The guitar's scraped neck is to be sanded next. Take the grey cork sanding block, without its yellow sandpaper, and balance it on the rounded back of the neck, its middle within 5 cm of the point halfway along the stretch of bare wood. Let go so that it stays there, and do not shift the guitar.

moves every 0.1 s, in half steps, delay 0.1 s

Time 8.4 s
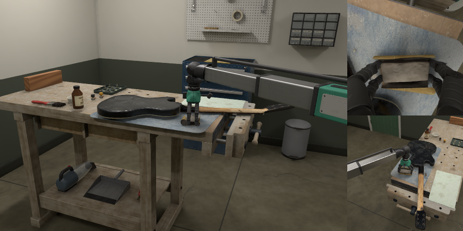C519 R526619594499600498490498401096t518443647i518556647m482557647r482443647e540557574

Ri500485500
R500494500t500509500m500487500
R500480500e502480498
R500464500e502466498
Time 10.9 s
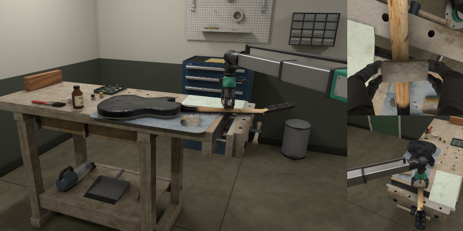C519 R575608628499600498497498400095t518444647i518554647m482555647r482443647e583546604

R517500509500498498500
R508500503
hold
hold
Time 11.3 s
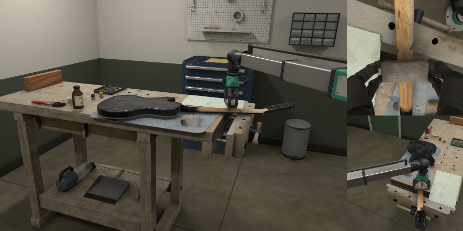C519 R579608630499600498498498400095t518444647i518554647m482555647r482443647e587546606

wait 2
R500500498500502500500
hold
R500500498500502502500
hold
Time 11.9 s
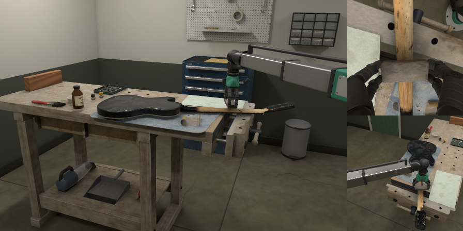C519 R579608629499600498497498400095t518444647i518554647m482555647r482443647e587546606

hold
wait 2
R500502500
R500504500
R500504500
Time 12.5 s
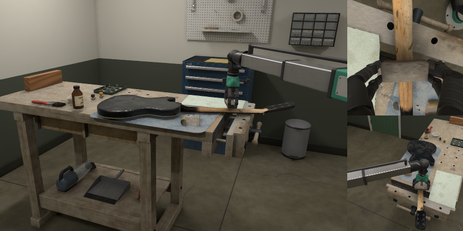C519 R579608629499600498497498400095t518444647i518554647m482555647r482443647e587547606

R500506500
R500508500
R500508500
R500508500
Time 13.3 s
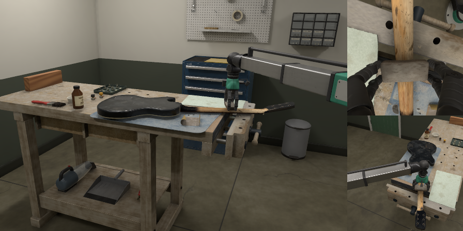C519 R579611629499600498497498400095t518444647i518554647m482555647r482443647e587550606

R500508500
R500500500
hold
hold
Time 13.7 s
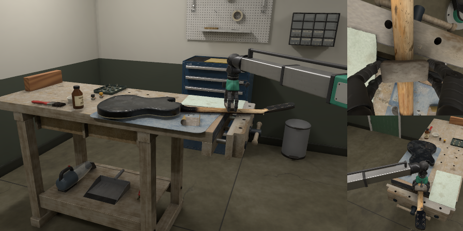C519 R579612629499600498497498400095t518443647i518554647m482555647r482443647e587551606

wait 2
Rt500508501i500488501m500489501r500513501
Rt500503501i500495501m500496501r500505501
Rt500499500i500501500m500501500r500499500
Rt500498500i500502500m500502500r500498500
Rt500497500i500503500m500503500r500497500
Rt500496500i500504500m500504500r500496500
Rt500491500i500511500m500510500r500490500
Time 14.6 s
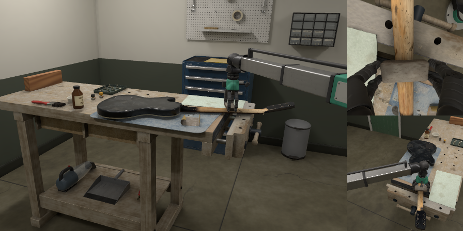C519 R579612629499600498497498400101t518440647i518557647m482558647r482440647e587551606

Rt500489501i500516500m500515500r500487500
hold
Rt500493500
Rt500497499
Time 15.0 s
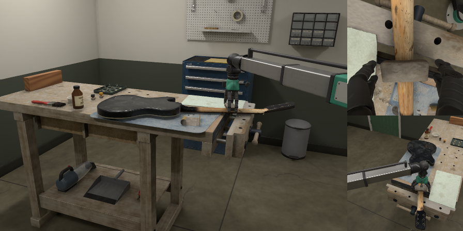C519 R579612629499600498497498400126t518428648i518574647m482574647r482426647e587551606

hold
hold
hold
R500496500
R500486500e500486500
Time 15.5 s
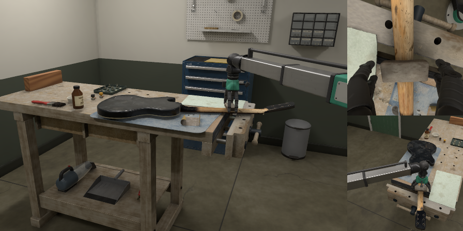C519 R579612629499600498497498400126t518426647i518574647m482574647r482426647e587551606

R500472500e500472500
R500456500e500462500
R500446500e500456500
R500442500e500456500
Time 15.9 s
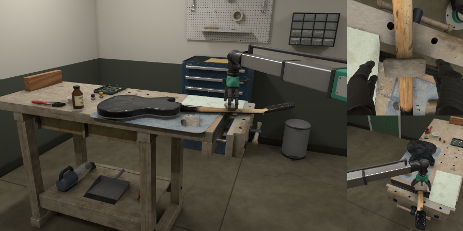C519 R579605629499600498497498400126t518426647i518574647m482574647r482426647e587543606

R500444500e500458500
R500444500e500458500
R500452500e500458500
R500466500e500466500
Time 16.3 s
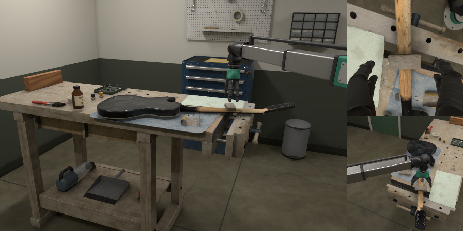C519 R579597629499600498497498400126t518426647i518574647m482574647r482426647e587535606

hold
hold
hold
hold
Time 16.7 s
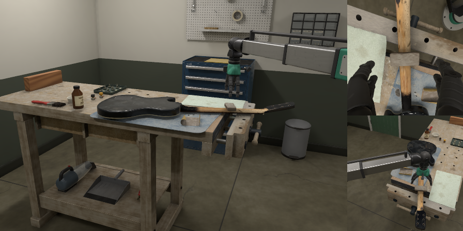C519 R579592629499600498497498400126t518426647i518574647m482574647r482426647e587531606

hold
hold
hold
hold
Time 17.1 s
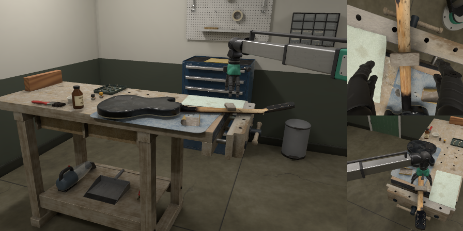C519 R579592629499600498497498400126t518426647i518574647m482574647r482426647e587531606

hold
hold
hold
hold
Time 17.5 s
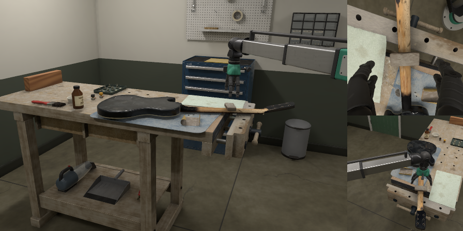C519 R579592629499600498497498400126t518426647i518574647m482574647r482426647e587531606

done
